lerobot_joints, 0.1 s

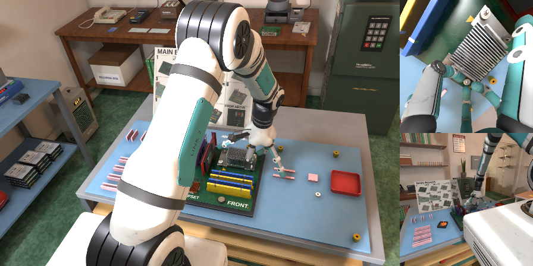R joints 13 45 97 12 41 -8, 605 -91 50, 0 14 -99, 97 -24 -3, 19, tips 0 -17 133, 111 -36 131, 10 14 133, -10 15 133, -113 -37 129. Torso joints 751. Base. Camera -115 -197 792, 70 28 -65, 29 -95 -10
{"j1.pos": 13.1, "j2.pos": 44.6, "j3.pos": 97.0, "j4.pos": 12.1, "j5.pos": 40.9, "j6.pos": -8.2, "grip.pos": 12, "thumb_x.pos": 0.0, "thumb_y.pos": -17.4, "thumb_z.pos": 132.9, "index_x.pos": 110.7, "index_y.pos": -36.0, "index_z.pos": 131.1, "middle_x.pos": 10.4, "middle_y.pos": 14.4, "middle_z.pos": 133.1, "ring_x.pos": -10.5, "ring_y.pos": 14.6, "ring_z.pos": 133.0, "little_x.pos": -112.6, "little_y.pos": -36.7, "little_z.pos": 129.3, "t1.pos": 751.3, "forward.pos": 0.0, "left.pos": 0.0, "turn_left.pos": 0.0}

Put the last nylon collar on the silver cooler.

{"j1.pos": 13.1, "j2.pos": 43.6, "j3.pos": 97.0, "j4.pos": 11.9, "j5.pos": 41.7, "j6.pos": -7.9, "grip.pos": 13, "thumb_x.pos": 0.0, "thumb_y.pos": -16.9, "thumb_z.pos": 132.8, "index_x.pos": 112.5, "index_y.pos": -36.5, "index_z.pos": 129.9, "middle_x.pos": 9.8, "middle_y.pos": 14.2, "middle_z.pos": 133.1, "ring_x.pos": -10.5, "ring_y.pos": 14.8, "ring_z.pos": 133.0, "little_x.pos": -112.6, "little_y.pos": -36.8, "little_z.pos": 129.2, "t1.pos": 751.4, "forward.pos": 0.0, "left.pos": 0.0, "turn_left.pos": 0.0}
